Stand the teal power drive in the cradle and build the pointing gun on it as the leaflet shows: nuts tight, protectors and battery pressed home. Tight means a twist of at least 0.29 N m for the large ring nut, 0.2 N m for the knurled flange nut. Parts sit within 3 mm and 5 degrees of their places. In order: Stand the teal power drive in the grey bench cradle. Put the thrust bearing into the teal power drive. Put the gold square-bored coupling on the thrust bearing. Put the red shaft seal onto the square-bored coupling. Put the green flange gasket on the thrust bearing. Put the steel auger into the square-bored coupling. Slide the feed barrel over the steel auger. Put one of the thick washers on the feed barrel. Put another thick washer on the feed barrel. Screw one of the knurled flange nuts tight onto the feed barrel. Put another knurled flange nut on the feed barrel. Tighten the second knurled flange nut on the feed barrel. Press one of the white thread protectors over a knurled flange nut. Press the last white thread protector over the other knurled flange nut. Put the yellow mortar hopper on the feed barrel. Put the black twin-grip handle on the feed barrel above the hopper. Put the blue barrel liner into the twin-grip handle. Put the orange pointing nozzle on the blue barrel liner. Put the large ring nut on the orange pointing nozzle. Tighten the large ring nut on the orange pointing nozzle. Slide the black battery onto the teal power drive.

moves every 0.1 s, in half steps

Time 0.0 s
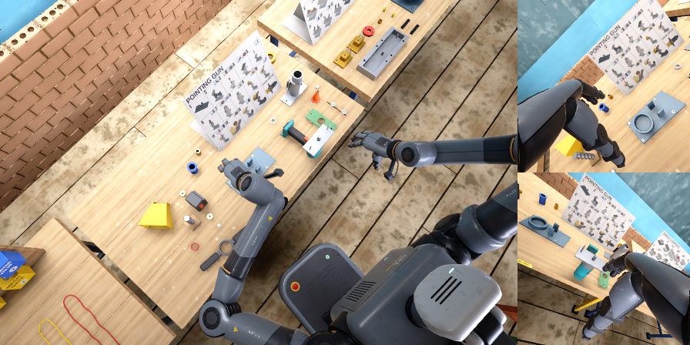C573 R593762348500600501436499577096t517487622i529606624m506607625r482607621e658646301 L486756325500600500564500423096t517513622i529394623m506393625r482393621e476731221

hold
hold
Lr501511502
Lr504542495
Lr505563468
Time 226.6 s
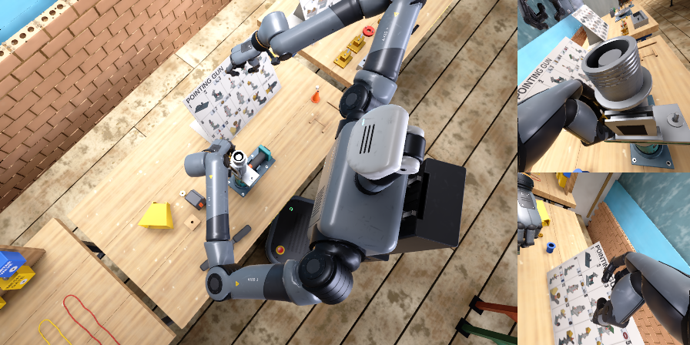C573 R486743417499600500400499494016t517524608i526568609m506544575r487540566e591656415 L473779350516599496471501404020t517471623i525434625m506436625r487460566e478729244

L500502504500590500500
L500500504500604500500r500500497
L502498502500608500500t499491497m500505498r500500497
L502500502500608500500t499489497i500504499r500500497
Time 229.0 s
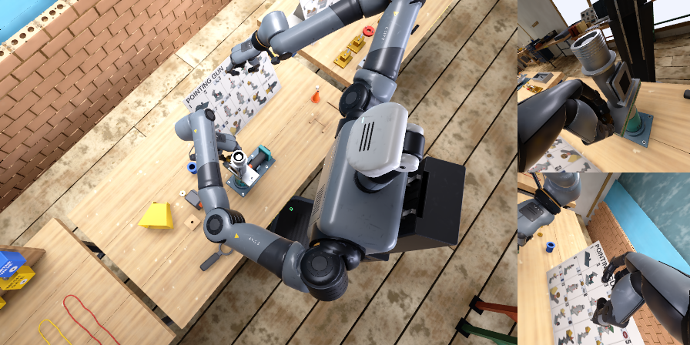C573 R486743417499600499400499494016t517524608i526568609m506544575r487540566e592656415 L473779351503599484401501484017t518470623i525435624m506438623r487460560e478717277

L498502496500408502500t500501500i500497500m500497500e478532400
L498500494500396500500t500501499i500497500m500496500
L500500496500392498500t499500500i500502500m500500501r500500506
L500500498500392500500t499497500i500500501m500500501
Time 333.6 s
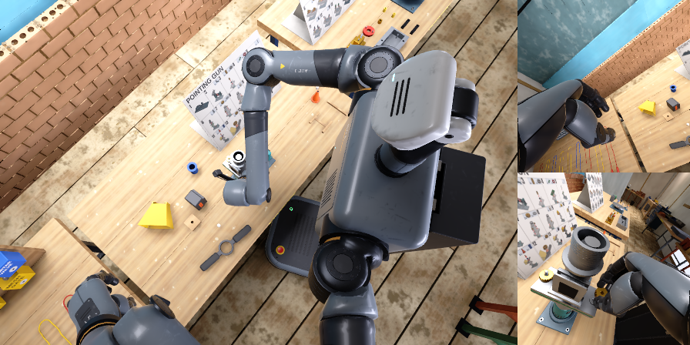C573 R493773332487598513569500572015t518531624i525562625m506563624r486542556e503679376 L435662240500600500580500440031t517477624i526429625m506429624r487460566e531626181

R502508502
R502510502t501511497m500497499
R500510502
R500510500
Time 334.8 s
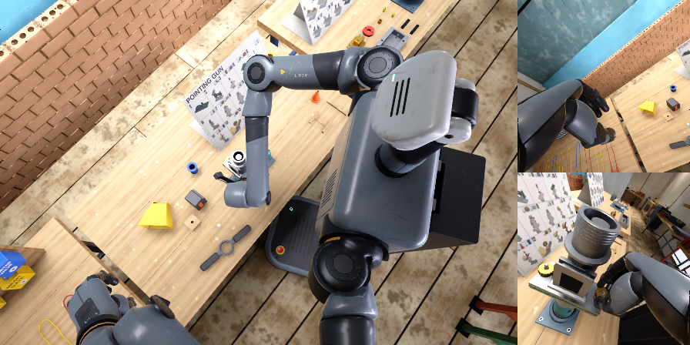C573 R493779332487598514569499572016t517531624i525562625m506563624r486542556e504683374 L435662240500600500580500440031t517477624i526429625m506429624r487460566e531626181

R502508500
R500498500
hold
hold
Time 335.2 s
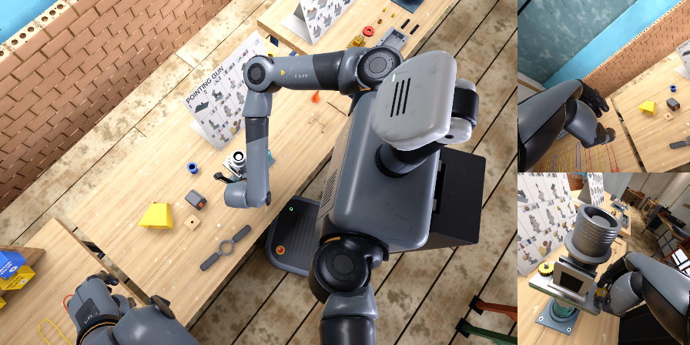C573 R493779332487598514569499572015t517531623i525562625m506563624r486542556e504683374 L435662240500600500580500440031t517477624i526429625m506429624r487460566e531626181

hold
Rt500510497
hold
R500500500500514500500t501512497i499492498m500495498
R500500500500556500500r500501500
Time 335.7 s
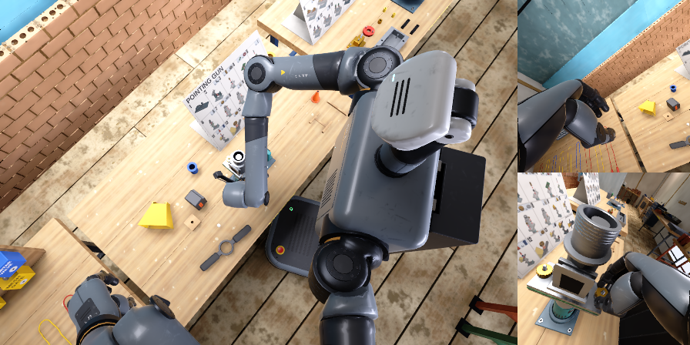C573 R493779332488598516576499565015t516531623i525562625m506563624r486542556e505684374 L435662240500600500580500440031t517477624i526429625m506429624r487460566e531626181

R500500500500580498500t501507498i500496499m500497499
R500502502498548498500t501502500i500499500m500499500r500499500
R502504502498498500500t501499500i500501500m500501500r500499500
R502502502498446500500t501499500i500502500m500502500
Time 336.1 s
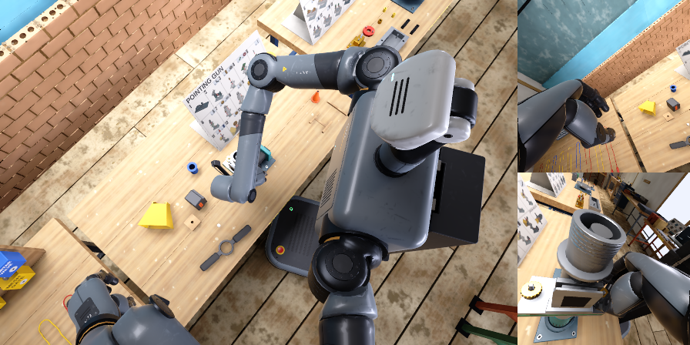C573 R493780332492598517588499548018t517529624i525563625m506563624r487542556e507686377 L435662240500600500580500440031t517477624i526429625m506429624r487460566e531626181

R502502502498408500500t500499500i500503500m500503500
R502500502500394500500t500498500i500503500m500503500e476468478
R504500500500392500500t500502500i500499500m500498500
R502500502500392500500t500503499
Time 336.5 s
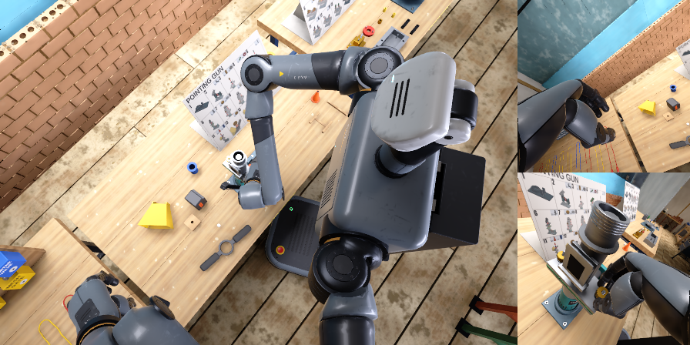C573 R493780332484598506528499596020t517528624i525564625m506565624r487542556e503680373 L435662240500600500580500440031t517477624i526429625m506429624r487460566e531627181

R502498502500406500500i500499500r500499504
R502498502500450500500m500499500
R502500502500502502500
R500500500500554502500t500503500
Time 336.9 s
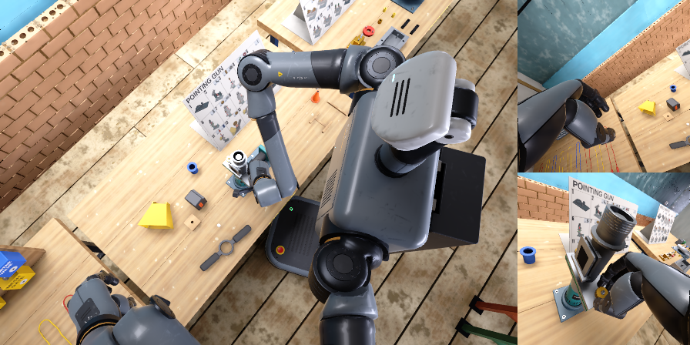C573 R493780332482598503506499600019t517528623i525564625m506563624r487541560e501676372 L435662240500600500580500440031t517477624i526429625m506429624r487460566e531627181

R498500498500592500500r500500501
R498500500500606498500t500504500
R498500500500606498500
R498500500500606500500
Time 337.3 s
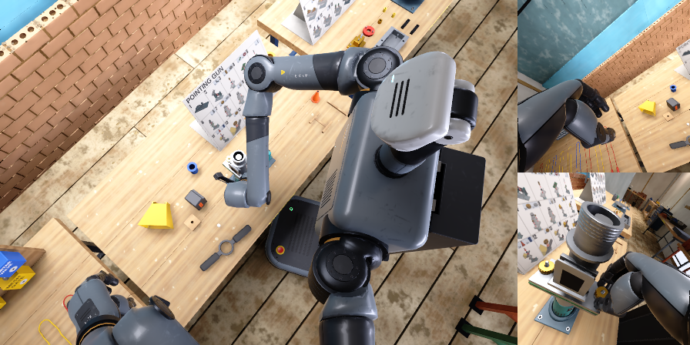C573 R493780332489598514575499566019t516529624i525564625m506563624r487541561e505684375 L435662240500600500580500440031t517477624i526429625m506429624r487460566e531627181

R498500502500592500500t501500499i500503499m500503500
R500500502500548500500t501497500i500505500m500506500r500499502
R502500502500498500500t501496499m500506500r500499504
R502500500500446500500m500503500r500499504e486484482
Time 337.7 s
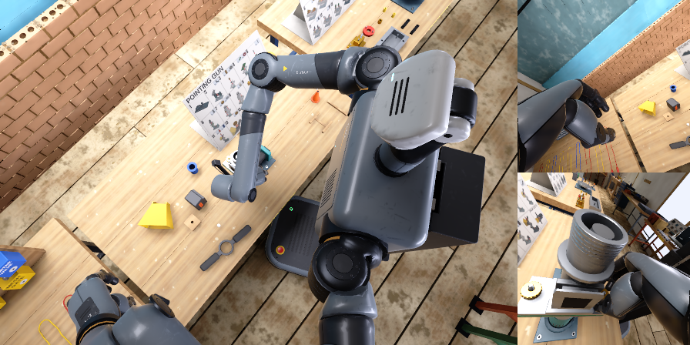C573 R494780333492598516588499548027t517526623i525569625m506569625r487540564e507687377 L435662240500600500580500440031t517477624i526429625m506429624r487460566e531627181

R502500498500408500500t500498500r500500503
R502500500500394500500r500500502
R502500502500394500500t500504501i500495500m500496500
R500498504500394500500t500505500m500495500r500500501
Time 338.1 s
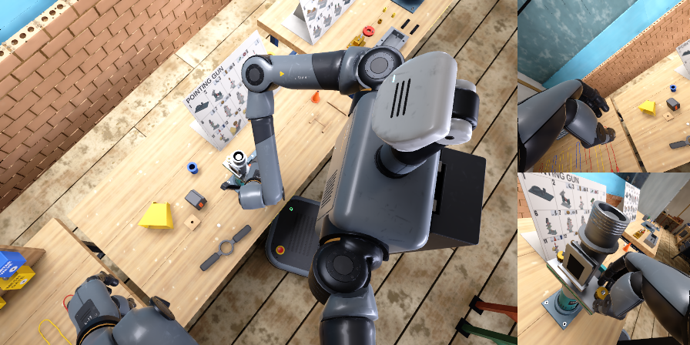C573 R493780332483598506528498596024t517526624i525567625m506567625r487540566e503681373 L435662240500600500580500440031t517477624i526429625m506429624r487460566e531626181

R502500502500408500500m500495500
R502500502500450500500t500504499i500497499m500498499
R502500500500502502500t501508498i500496499m500498499r500500498
R500500500500556502500t501513496i500494498m500496498r500500497
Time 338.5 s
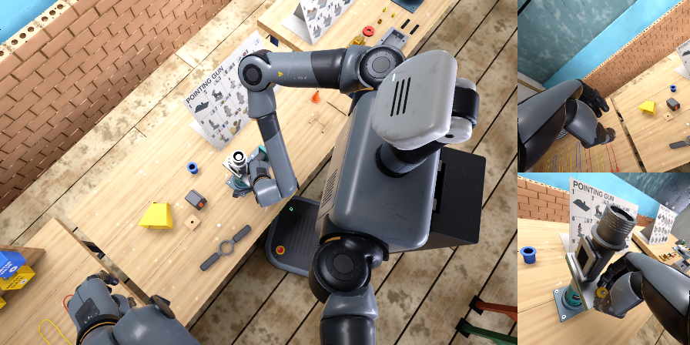C573 R493780332482598503506498600018t517529623i525563624m506564624r487540565e501676372 L435662240500600500580500440031t517477624i526429625m506429624r487460566e531626181

R498500498500592500500
R500500500500606498500t502512497i500494498m500496499r500500497
R500500500500608500500r500500497
R500500500500606500500r500500497e520526520
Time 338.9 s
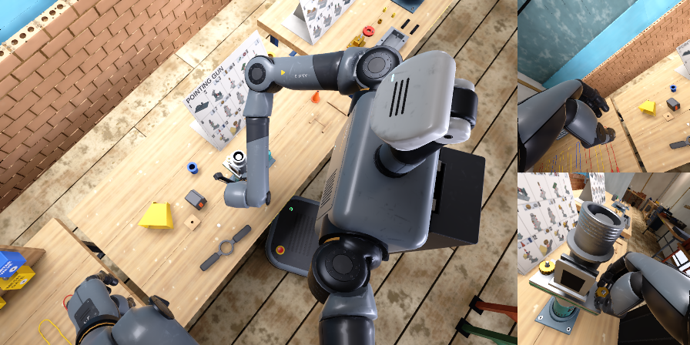C573 R493780332489598515575499566016t516530623i525562624m506563624r487540562e505685374 L435662240500600500580500440031t517477624i526429625m506429624r487460566e531626181

R500500500500592500500t501507498i500496499m500497499r500500499
R502500500500548500500t500502500i500499500m500499500r500500501
R502500502500496500500t500499500i500501500m500501500r500500502
R502500500498444500500t500499500i500502500m500502500
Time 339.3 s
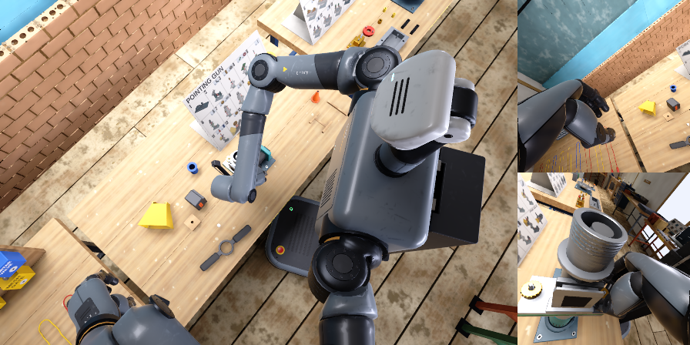C573 R493780332492598517588499548019t516528623i525563624m506564624r487540562e507687377 L435662240500600500580500440031t517477624i526429625m506429624r487460566e531626181

R502500500498408500500t500499500i500503500m500503500
R502498502500394500500t500499499i500503500m500503500e476466478
R502498502502392500500t501501500i500501500m500501500r500500504
R502500502500392502500t501507499i500498500m500498500r500500503
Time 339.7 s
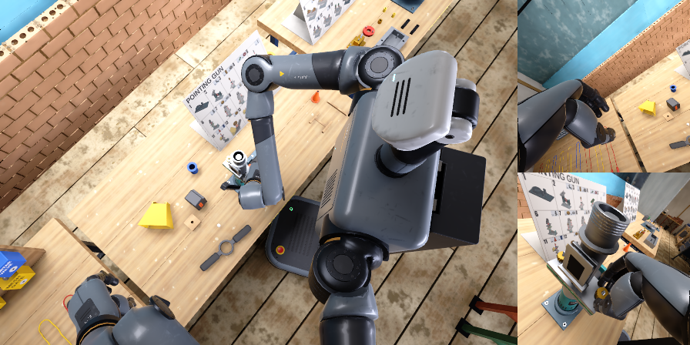C573 R493780332483598507528498596022t517527623i525565624m506566624r487540565e503680373 L435662240500600500580500440031t517477624i526429625m506429624r487460566e531626181

R502500502500408500500t501511498i500495499m500495499r500501499
R502500502500450500500t501513497i500494499m500494499r500500497
R502500502500502500500r500500497
R500500502500556500500t501512497i500494499m500497499r500500497
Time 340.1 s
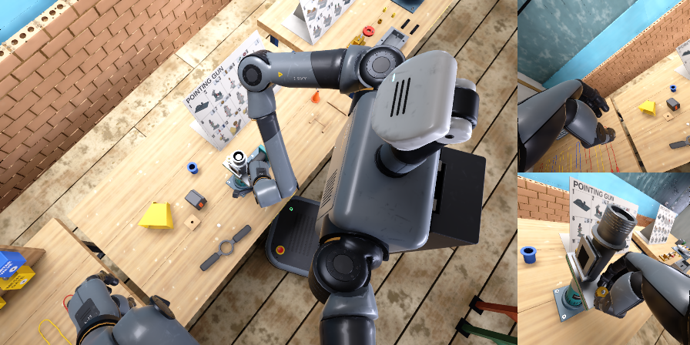C573 R493780332482598503506498600016t517530623i525563624m506562624r487540562e501676372 L435662240500600500580500440031t517477624i526429625m506429624r487460566e531626181

R500500500500592500500m500497499
R500500500500604500500r500500497
R500500500500606500500t501510497i500496498m500498499
R500500500500606500500t501508498i500497499m500499499r500501497
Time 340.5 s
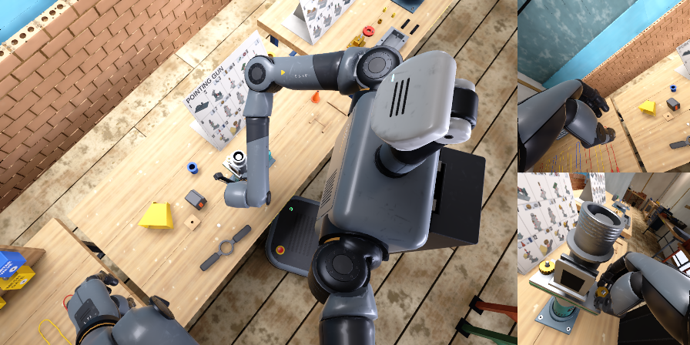C573 R493780332488598515575499566016t516530623i525563624m506562624r487540559e505684374 L435662240500600500580500440031t517477624i526429625m506429624r487460566e531626181

R500500500500592500500t501505499i500498500m500499500r500500499
R502500502500550500500t500501500i500499500m500499500r500500501
R502500502500498500500t500499500i500501500m500501500
R502500500500444500500i500502500
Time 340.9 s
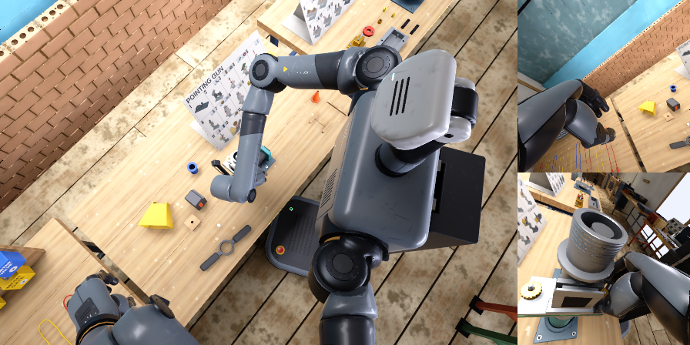C573 R493780332492598517588499547019t516528624i525564624m506563624r487541559e508687377 L435662240500600500580500440031t517477624i526429625m506429624r487460566e531626181

R502500500498406500500t501499500i500503500m500503500e476474478
R502500502500392500500t500498500i500503500m500503500
R502500502500392500500t500502500i500499500m500501501r500500507
R502500502500394500500t501508499i500496500m500498500r500500506
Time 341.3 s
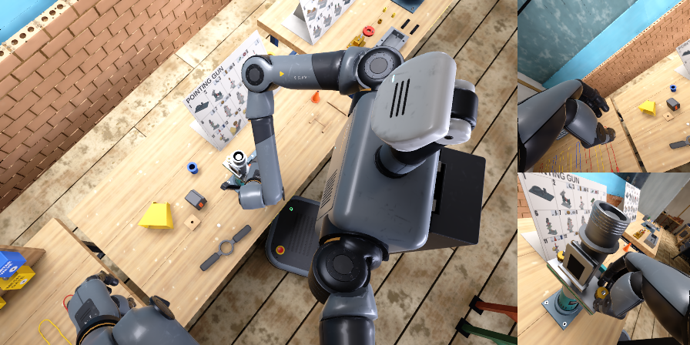C573 R493780332484598506528498596022t517527624i525565625m506566624r487540563e503681373 L435662240500600500580500440031t517477624i526429625m506429624r487460566e531626181

R502500502500408500500t501513497i499494499m500495499r500500502
R502498502500450500500t501514496i500494498m500494498r500500497
R502498502500502500500t500511497m500496499
R502500500500556502500i500496499r500500497
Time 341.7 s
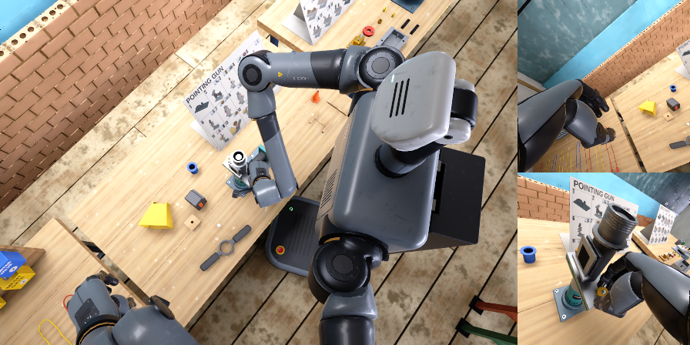C573 R493780332482598503506498600016t517531623i525562624m506563624r487540562e501677372 L435662240500600500580500440031t517477624i526429625m506429624r487460566e531626181

R500500500500592502500r500500497
R502500500500606500500t501509498i500497500
R502500500500606498500t501507498m500498499r500501497
R500500500500606498500t501506499i500499500
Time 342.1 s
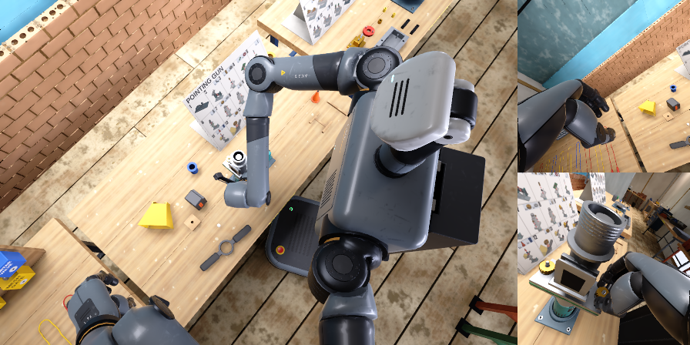C573 R493780332489598515575499566016t516530623i525562625m506563624r487541558e505685375 L435662240500600500580500440031t517477624i526429625m506429624r487460566e531626181

R500500500500592500500t501504499m500499500r500500499
R502500500500550500500t500501500i500500499m500499500r500499501
R502500500498498500500t500499500i500501500m500501500r500499502
R502500500498444502500i500502500m500502500e484482484
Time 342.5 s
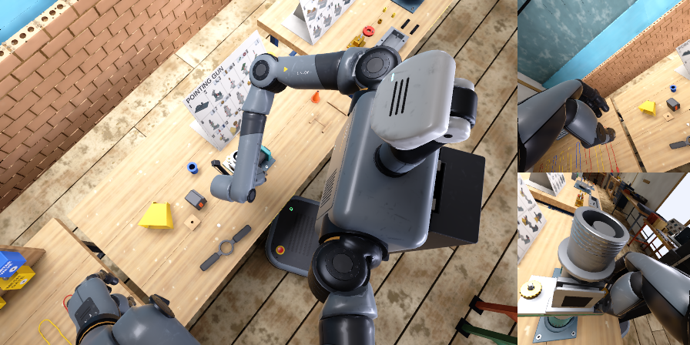C573 R494780332492598516588499548019t516528624i525563624m506564624r487540559e508688377 L435662240500600500580500440031t517477624i526429625m506429624r487460566e531626181

R502498500500406502500t500499499i500503500m500503500
R502498500502394500500t500498500i500503500m500503500
R504500502500392500500t500497500i500504500m500503500
R502500504500392500500
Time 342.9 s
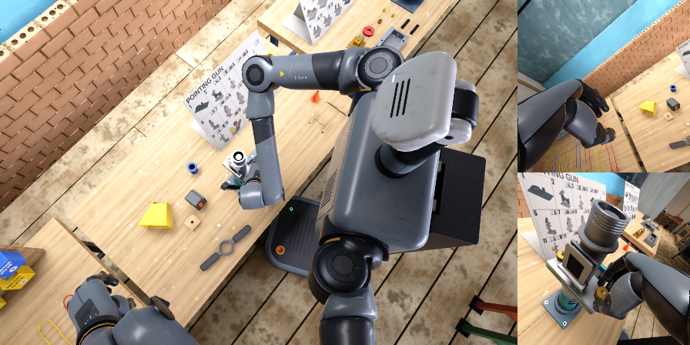C573 R493780332483598506528499596025t516526624i525567624m506567624r487540560e504681373 L435662240500600500580500440031t517477624i526429625m506429624r487460566e531626181

R502498504500406500500i500502500m500502500r500500503
R502498500500446500500i500501500r500500505
Ri500501500r500500505
Rr500500504
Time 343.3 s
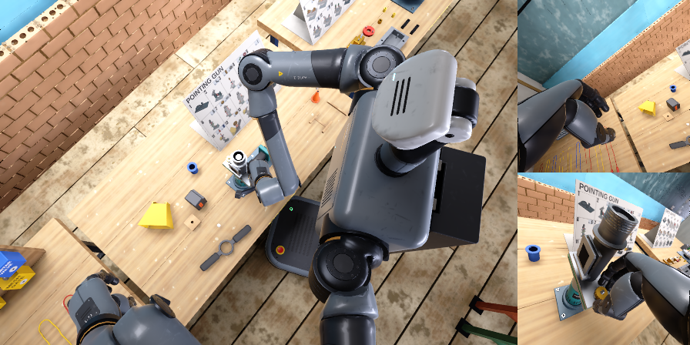C573 R494780332482598501494498600027t516525624i525569624m506569624r487540565e501676372 L435662240500600500580500440031t517477624i526429625m506429624r487460566e531626181

hold
Rt500504500i500497500m500497500r500500502
R500500502t500505500i500496500m500496500r500500501
Ri500496500
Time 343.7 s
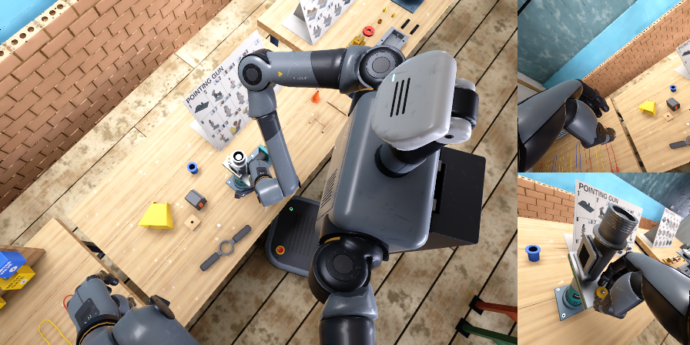C573 R493780332482598501495498600022t516528624i525566624m506566624r487540567e501676372 L435662240500600500580500440031t517477624i526429625m506429624r487460566e531626181

R500500502500502500500i500501500m500501500
R500500500500518500500t501506499i500499500m500499500r500500498
R498500500500558500500t501511497i500497499m500497499r500500497
R498500500500592500500t502512496i500495498m500495498r500500497
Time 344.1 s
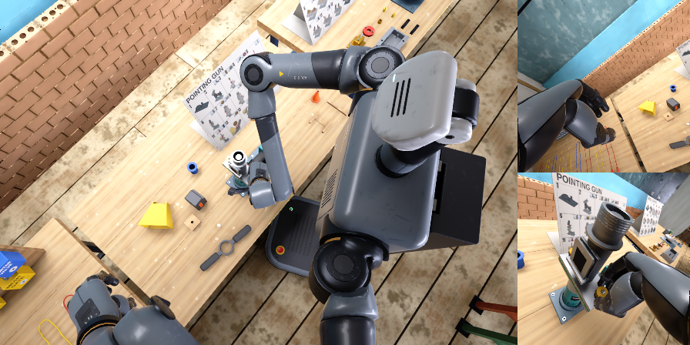C573 R493780332483598505524499597017t516531623i525564624m506564624r487540564e502679373 L435662240500600500580500440031t517477624i526429625m506429624r487460566e531626181

R498500500500606500500t502513497i500494499m500495499r500500497
R500500502502608500500m500496499r500500497
R500500502502608500500t502511497r500500497
R500500502500594500500t501507498i500497499m500498499r500500499
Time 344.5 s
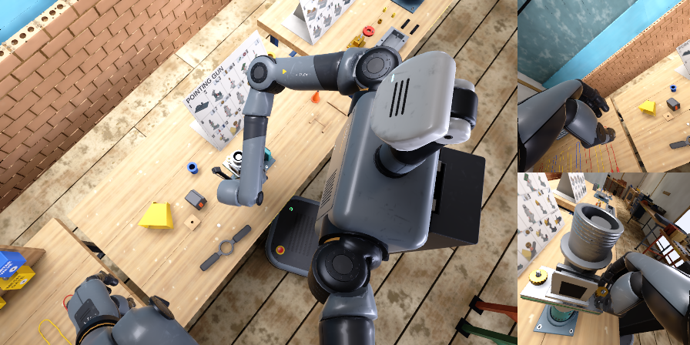C573 R493780332491598517586499551016t516531623i525563624m506563624r487540561e507687376 L435662240500600500580500440031t517477624i526429625m506429624r487460566e531626181

R502500502498550500500t500502500i500500499m500500499r500500501
R502500504500498498500t501500500i500501500m500501500r500500502
R504500502500446500500t501499499i500502500m500502500e484484484
R504500502500408500500t501499499i500503500m500503500
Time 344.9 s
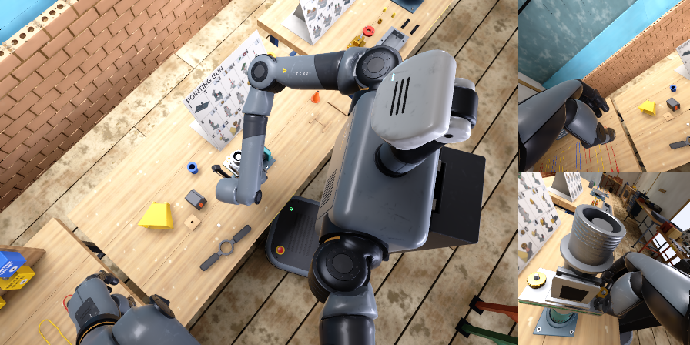C573 R493780332489598515578499563020t517528623i525565624m506564623r487540563e507687376 L435662240500600500580500440031t517477624i526429625m506429624r487460566e531626181

R504500502500394500500t500499499i500504500m500503500
R504500500500392500500t500500501i500498500m500499501r500500504
R502500502500392500500t501504500i500499500m500500501
R502500502500406500500t501508499i500497500m500498500r500500501
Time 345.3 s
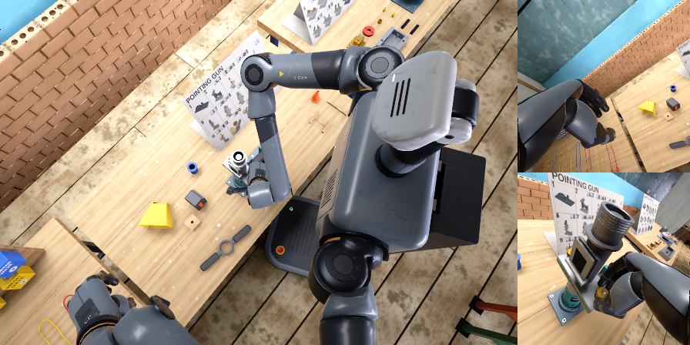C573 R493780332482598503509498600021t517528624i525565624m506565624r487540566e503679373 L435662240500600500580500440031t517477624i526429625m506429624r487460566e531626181

R502500502500450500500t501513496i500496499m500495498r500500497
R502500502500502500500i500495499
R502500500500556500500t500512497m500496499r500500497
R502498500500592500500r500500497
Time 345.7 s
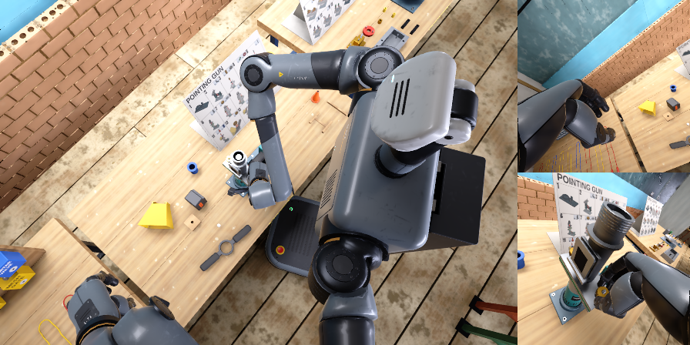C573 R493780332483598506523499597016t517531623i525563624m506564624r487540562e502679373 L435662240500600500580500440031t517477624i526429625m506429624r487460566e531626181

R502498502500606500500
R502500502500608500500t502512497i500496499m500495498r500500497
R500500500500606500500
R500500500500592500500t501508498i500498500m500497499
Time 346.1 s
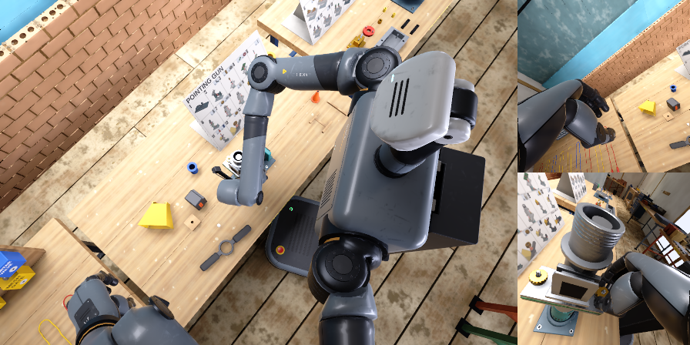C573 R493780332491598516586499551016t517531623i525563624m506563624r487540559e507687376 L435662240500600500580500440031t517477624i526429625m506429624r487460566e531626181

R502500502500550500500t500502500i500499500m500499500r500500501
R504500502500498500500t500499500i500501500m500501500e496494500
R504500500500444500500t500499500i500502500m500502500e484482484
R502500500500408500500t500499499i500503500m500503500r500500501
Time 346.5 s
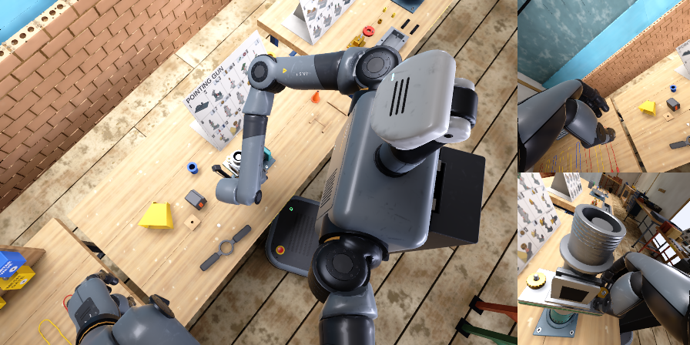C573 R494780332489598515578499562021t517527624i525564624m506564624r487540560e507687376 L435662240500600500580500440031t517477624i526429625m506429624r487460566e531626181

R502500500500394500500t500499499i500503500m500503500
R504500500500390500500t500502500i500502501m500501501r500500507
R502498502500390500500t501506499i500499500m500499500r500500506
R502498504500406500500t501510498i500496499m500496499r500501502
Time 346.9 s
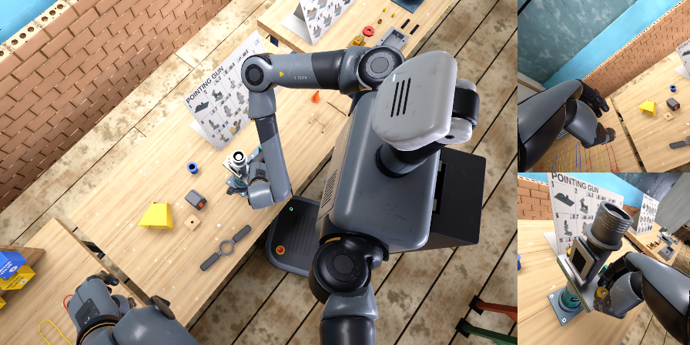C573 R493780332482598503509498600021t517529623i525565624m506566624r487540566e503680373 L435662240500600500580500440031t517477624i526429625m506429624r487460566e531626181

R502500502500450500500t501514496i500494498m500494498r500500497
R500500502500502500500t501513497r500500497
R500500500500554500500r500500497
R500500500500592500500r500500497
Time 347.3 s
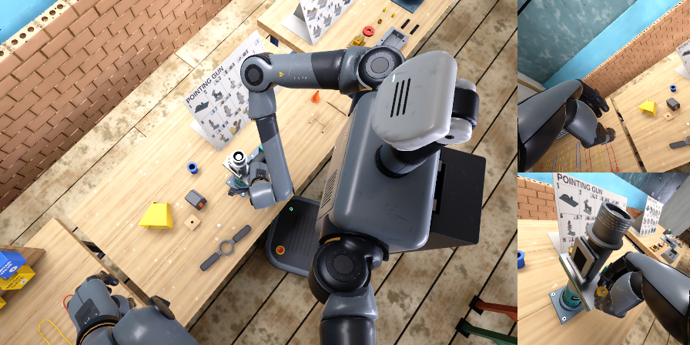C573 R493780332483598506523499597016t516531623i525564624m506562623r487540562e502679373 L435662240500600500580500440031t517477624i526429625m506429624r487460566e531626181

R500500502500606500500
R500500502500608500500r500500497
R500500502500608498500
R500500502500592498500t501507498i500497499m500499499
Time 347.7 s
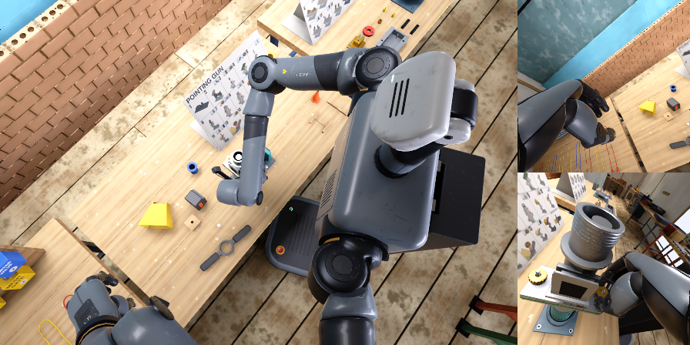C573 R493780332492598516586499551016t516531623i525564624m506562623r487540559e507687376 L435662240500600500580500440031t517477624i526429625m506429624r487460566e531626181

R502500502500550500500t500502500i500499500m500499500r500500501
R504500502500500500500t500499500i500501500m500501500r500500502
R504500502500446500500t501499500i500502500m500502500e484482486
R504500502500408500500t501499500i500503500m500503500
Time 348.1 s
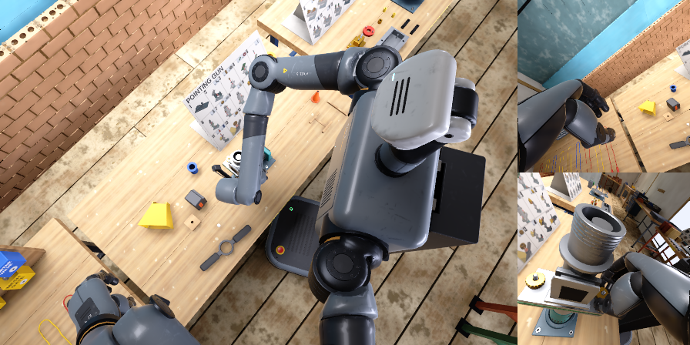C573 R494780332489598515578499562021t516528624i525565624m506564623r487540560e508687376 L435662240500600500580500440031t517477624i526429625m506429624r487460566e531626181

R502500502500392500500t500499499i500503500m500503500
R502500500500390500500t500501500i500499501m500499502r500500506
R502500500500392500500t500501500
R502500502500406500500t501500500i500497501m500498501r500500505
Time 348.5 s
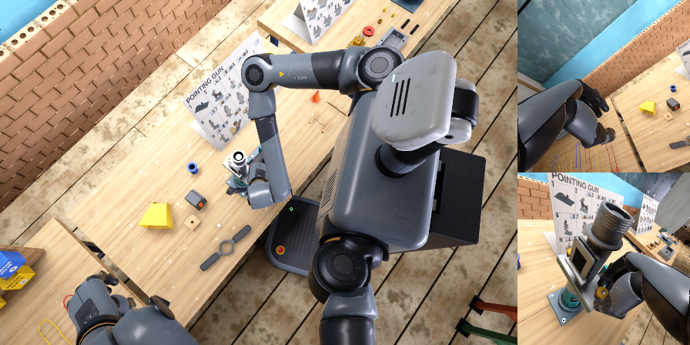C573 R493780332483598504509498600021t516528623i525565625m506564625r487540566e503680373 L435662240500600500580500440031t517477624i526429625m506429624r487460566e531626181

R502500502500450500500t501504500i500499500
R502500500500502500500t501509498i500498499m500497498r500500499
R500500498500554500500t501514497i500496498m500495498r500500497
R498500498500592500500t501513496i500495498
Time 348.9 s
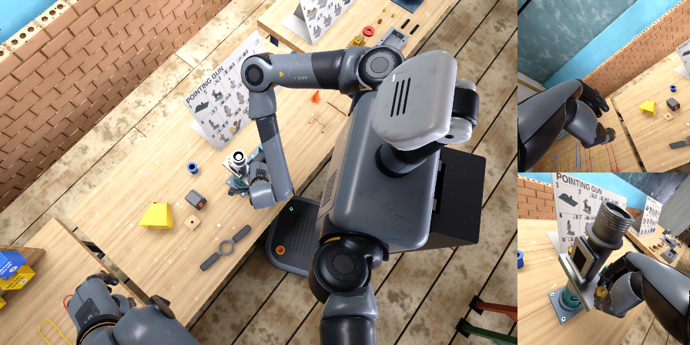C573 R494780332483598506524498597016t516531623i525564624m506561624r487540565e503680373 L435662240500600500580500440031t517477624i526429625m506429624r487460566e531626181

R498500500500606500500t502512497m500496499r500500497
R500500502500606500500r500500497
R500500502500606500500r500500497
R500500502500592500500t501508498i500497499m500498499r500500499
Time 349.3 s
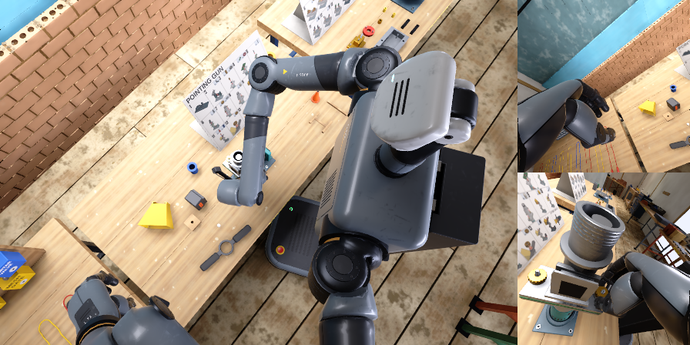C573 R494780332491598516586499551015t516531623i525564624m506561624r487540561e508688376 L435662240500600500580500440031t517477624i526429625m506429624r487460566e531626181

R500500502500550500500t500502500i500499500m500499500r500500501
R502500502500498500500t500500499i500501500m500501500r500500502
R504500502500446500500t501499500i500502500m500502500e484482486
R502500502500408500500t501499500i500503500m500503500
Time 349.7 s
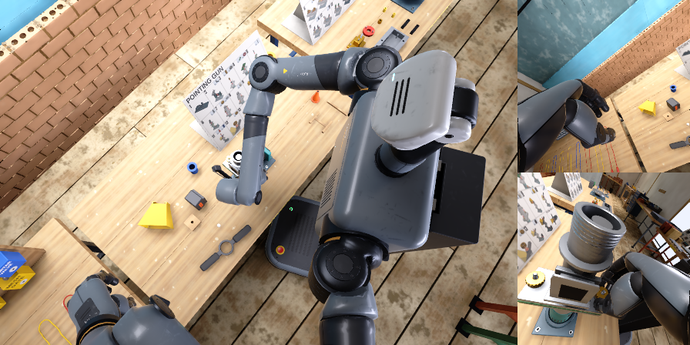C573 R494780332489598515578499563020t516528623i525565624m506563624r487540563e508688376 L435662240500600500580500440031t517477624i526429625m506429624r487460566e531626181

R502500502500394500500t500499500i500504500m500503500
R504498500500392500500i500502500m500503500
R502498502500392502500t499499499i500499500m500502500
R502500502500406500500t500499499i500499500m500503500r500500501
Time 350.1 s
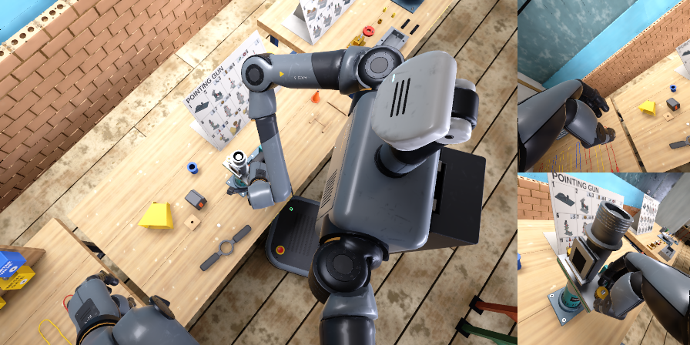C573 R494780332482598503509498600023t516527623i525567624m506566624r487540563e503680373 L435662240500600500580500440031t517477624i526429625m506429624r487460566e531626181

R502500502500448500500t500498500i500501500r500500502
R500500500500484500500i500502501m500502501r500500503
R500500500t501499501
hold
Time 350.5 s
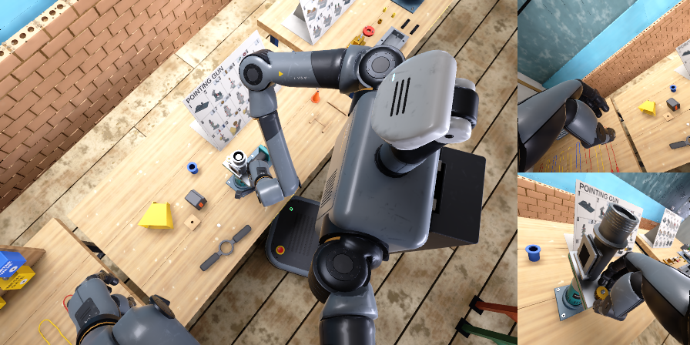C573 R494780332482598501494498600027t517525623i525569625m506568625r487540566e502677373 L435662240500600500580500440031t517477624i526429625m506429624r487460566e531626181

Rt501503500i500497500m500496500r500500501
Ri500498500m500498500
Rt500501500
R500500500500504500500i500499500m500499500
